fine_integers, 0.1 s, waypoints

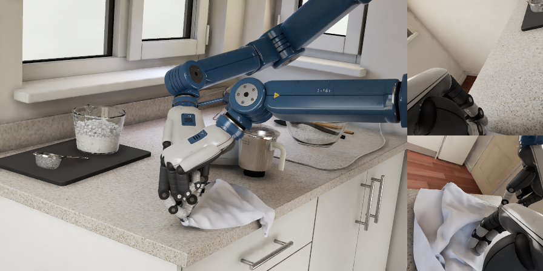R 426 -550 21, -1 0 -100, 74 67 -1, 52, tips 21 29 177, 33 102 178, 9 104 178, -14 57 94, -30 55 85. L 609 -444 43, -3 -4 -100, -77 64 0, 0, tips 21 -59 177, 34 -69 178, 9 -70 178, -14 -61 79, -31 -60 72. Camera 1674 309 532, -81 -54 -24, -57 82 8
42637,-54988,2130,-12726,-28636,104,5248,2136,2926,17681,3336,10250,17805,908,10360,17778,-1407,5742,9422,-3007,5531,8489,60914,-44381,4317,13149,-28036,308,0,2103,-5861,17702,3400,-6939,17791,899,-6983,17772,-1422,-6114,7910,-3131,-5977,7191

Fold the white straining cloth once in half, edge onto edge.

42646,-54990,1950,-12753,-28620,164,5274,2174,2944,17681,3342,10402,17765,858,10284,17818,-1415,5747,9430,-3045,5507,8495,60918,-44412,4242,13261,-27984,306,0,2242,-6953,17327,3257,-6518,17643,849,-6527,17539,-1441,-6152,7876,-3061,-5956,7168
